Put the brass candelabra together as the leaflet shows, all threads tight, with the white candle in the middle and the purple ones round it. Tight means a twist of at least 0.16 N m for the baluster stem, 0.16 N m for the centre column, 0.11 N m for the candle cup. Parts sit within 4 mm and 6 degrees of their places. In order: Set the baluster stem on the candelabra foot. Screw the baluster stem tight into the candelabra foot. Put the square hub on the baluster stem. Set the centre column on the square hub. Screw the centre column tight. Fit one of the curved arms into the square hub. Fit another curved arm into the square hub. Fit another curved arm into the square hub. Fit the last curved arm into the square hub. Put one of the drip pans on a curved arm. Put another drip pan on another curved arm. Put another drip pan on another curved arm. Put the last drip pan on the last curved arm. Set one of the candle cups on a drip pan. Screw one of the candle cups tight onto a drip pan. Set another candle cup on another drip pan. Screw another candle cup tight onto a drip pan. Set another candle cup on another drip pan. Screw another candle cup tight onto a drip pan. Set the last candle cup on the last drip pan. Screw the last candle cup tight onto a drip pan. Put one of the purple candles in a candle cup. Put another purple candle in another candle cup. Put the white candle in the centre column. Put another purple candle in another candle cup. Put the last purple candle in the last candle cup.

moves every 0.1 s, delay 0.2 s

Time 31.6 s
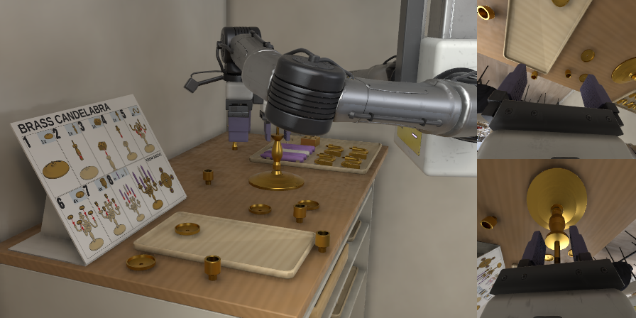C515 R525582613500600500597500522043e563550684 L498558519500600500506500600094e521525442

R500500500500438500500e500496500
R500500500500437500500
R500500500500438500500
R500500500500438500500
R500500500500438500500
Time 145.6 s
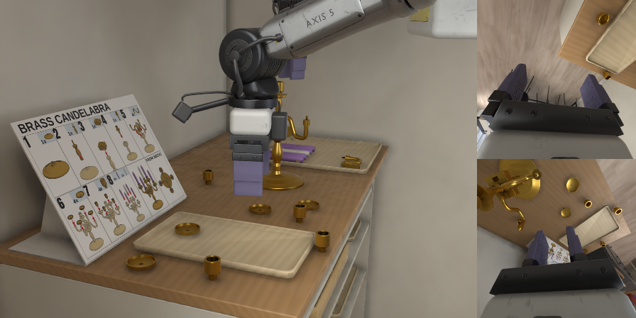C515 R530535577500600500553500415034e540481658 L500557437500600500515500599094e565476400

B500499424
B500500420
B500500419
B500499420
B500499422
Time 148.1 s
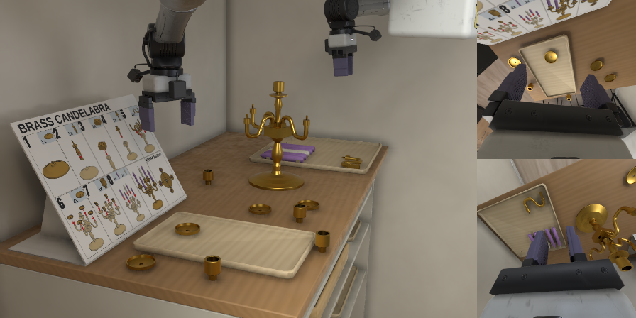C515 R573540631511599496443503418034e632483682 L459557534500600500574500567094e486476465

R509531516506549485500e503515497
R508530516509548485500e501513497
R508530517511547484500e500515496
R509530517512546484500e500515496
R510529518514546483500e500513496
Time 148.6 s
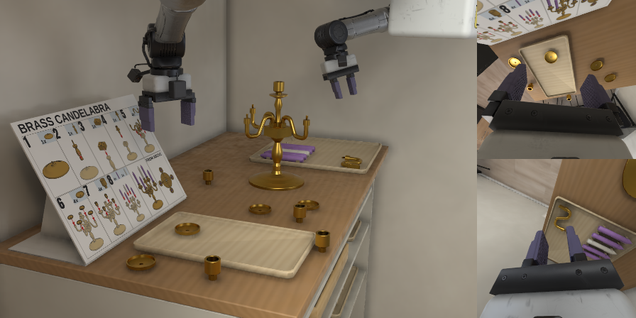C515 R577556639530595489405529493034e634492681 L459557534500600500574500567094e486476465

R510528518516545482500e497513495
R509527519518544481500e495513494
R509527520519543481500e494513494
R510525520521542480500e493512494
R511524521523541479500e492512493
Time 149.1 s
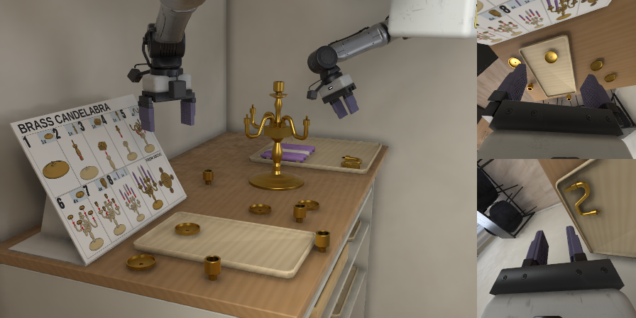C515 R582571649548586482446545571034e633500678 L459557534500600500574500567094e486476465

R510523522524540479500e491511493
R511525524525537479500
R511528524524533480500
R509534520517522487500
R506537514508510494500
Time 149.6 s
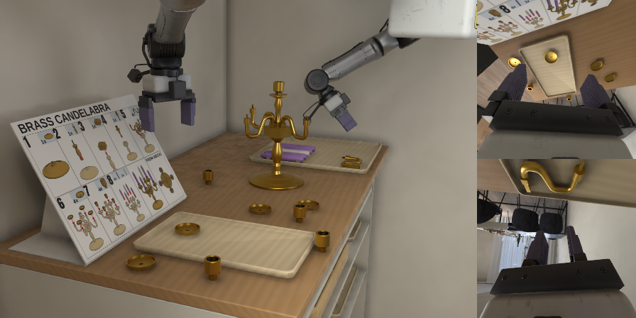C515 R588584661563574476522514597034e629506674 L459557534500600500574500567094e486476465

R503530507
R501520502501500500500
R499510500
hold
R500500500
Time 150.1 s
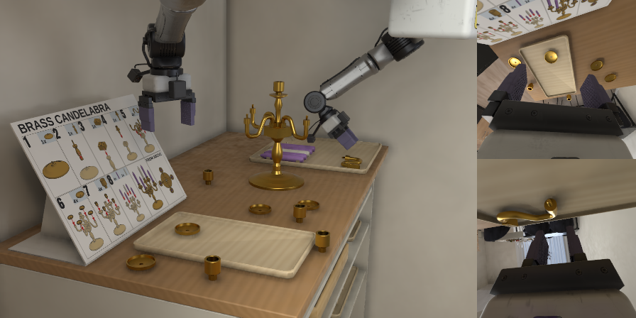C515 R590599666566570474537500593034e623516668 L459557534500600500574500567094e486476465

hold
hold
hold
R500511500
R500521501
R500523500
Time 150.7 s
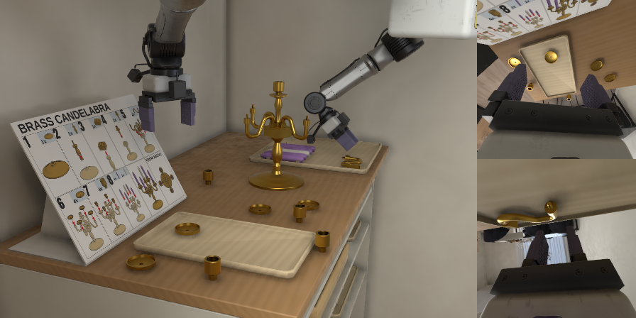C515 R590599665566571474536500593034e623516667 L459557534500600500574500567094e486476465

R499517500
R499509500
R500503500
hold
R500500500500500500466
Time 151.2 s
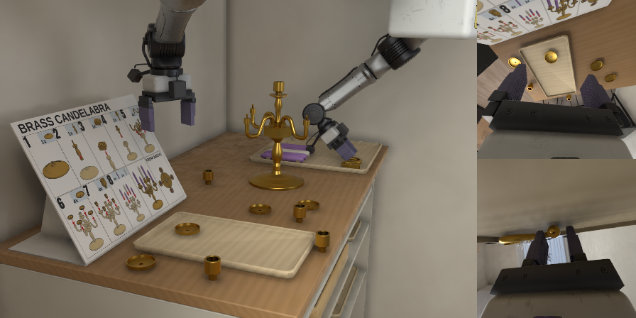C515 R590608666566571474536500593034e619522662 L459557534500600500574500567094e486476465

hold
hold
hold
hold
hold
hold
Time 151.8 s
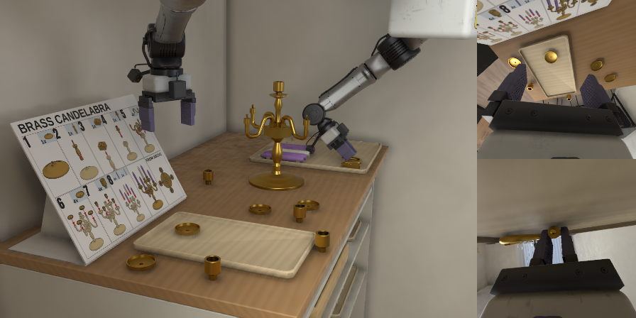C515 R590608666566571474536500593018e619522662 L459557534500600500574500567094e486476465

hold
R500483500e507487512
R497468498502501502500e515476523
R490463493510502508500e520470527
R483469484518503514500
R478475478521504518500
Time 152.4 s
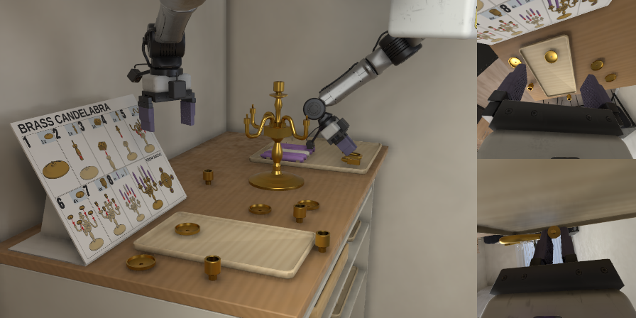C515 R589602665565572475537499593017e622517666 L459557534500600500574500568094e486476465

R477479479522505519500
R477480480521506520500
R477479481520506522500
R476478481519506523500
R476476481519506523500
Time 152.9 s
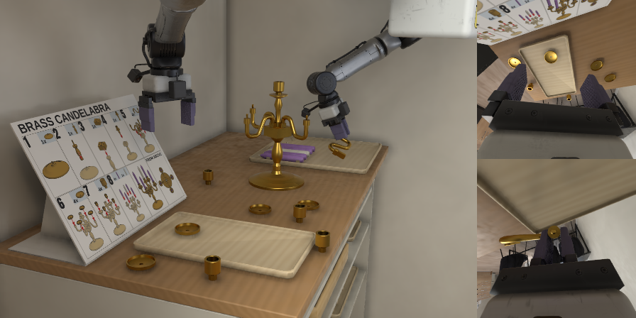C515 R579589656538592502547478585017e630506675 L459557534500600500574500567094e486476465

R477475481518507524500e496496501
R477474481517507525500e494498499
R477473481515506526500e493502497
R476472481514505527500e491505495
R476472481513505527500e489508493
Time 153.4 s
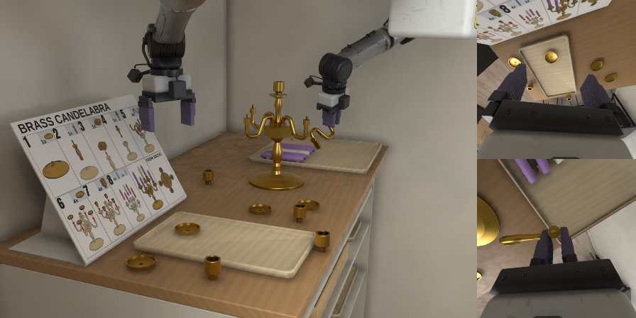C515 R567576646499595533567476571017e629503676 L459557534500600500574500567094e486476465

R475471480512505526500e484509491
R473474477509503520500e477508488
R472479475505501512500e471505486
R477490480502500506500e476504487
R485501488e485505490
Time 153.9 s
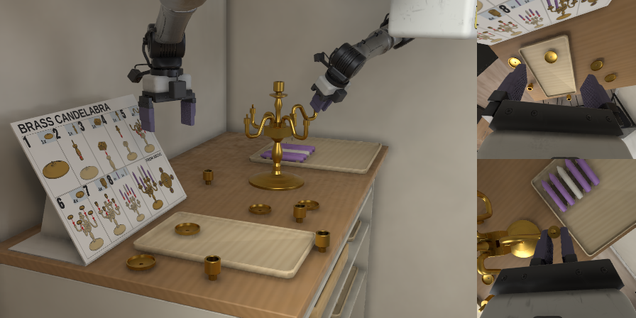C515 R554562635464577553579495561017e622507672 L459557534500600500574500567094e486476465

R494504495
hold
hold
hold
hold
